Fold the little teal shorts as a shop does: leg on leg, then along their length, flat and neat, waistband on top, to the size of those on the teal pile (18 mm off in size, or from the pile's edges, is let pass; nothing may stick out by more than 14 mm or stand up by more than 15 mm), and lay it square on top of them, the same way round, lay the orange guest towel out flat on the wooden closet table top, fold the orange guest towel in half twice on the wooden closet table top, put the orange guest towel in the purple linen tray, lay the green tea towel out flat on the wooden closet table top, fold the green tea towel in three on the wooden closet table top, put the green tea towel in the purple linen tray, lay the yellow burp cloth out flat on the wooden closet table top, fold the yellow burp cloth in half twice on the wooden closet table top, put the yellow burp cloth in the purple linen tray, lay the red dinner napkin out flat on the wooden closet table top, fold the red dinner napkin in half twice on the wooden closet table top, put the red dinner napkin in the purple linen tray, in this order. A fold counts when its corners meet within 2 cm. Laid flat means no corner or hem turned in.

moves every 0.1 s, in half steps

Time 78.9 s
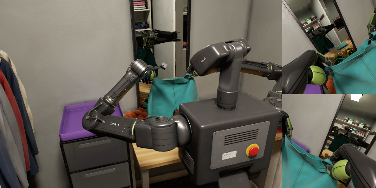C523 R560599523447581526460449576000t519548621i516559626m503552624r487550622l472551609e670592486 L510599512519589541497542409000t518448620i529443626m503450623r488452622l472450609e447614442

hold
hold
hold
hold
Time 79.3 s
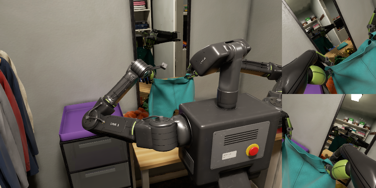C523 R560599523447581526460449576000t519548621i516559626m503551624r487550622l472551609e670592486 L510599512519589541497542409000t518448620i529443626m503450623r488452622l472450609e447614442

hold
hold
hold
hold
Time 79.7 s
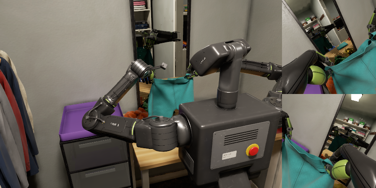C523 R560599523447581526460449576000t519548621i516559626m503551624r487550622l472551609e670592486 L510599512519589541497542409000t518448620i529443626m503450623r488452622l472450609e447614442

hold
hold
hold
hold
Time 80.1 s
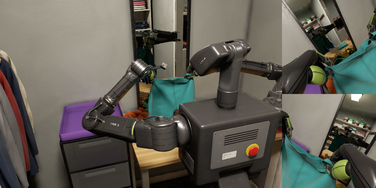C523 R560599523447581526460449576000t519548621i516559626m503551624r487550622l472551609e670592486 L510599512519589541497542409000t518448620i529443626m503450623r488452622l472450609e447614442

hold
hold
hold
hold
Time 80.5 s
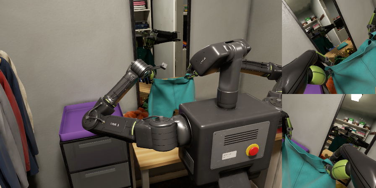C523 R560599523447581526460449576000t519548621i516559626m503551624r487550622l472551609e670592486 L510599512519589541497542409000t518448620i529443626m503450623r488452622l472450609e447614442

hold
hold
hold
hold
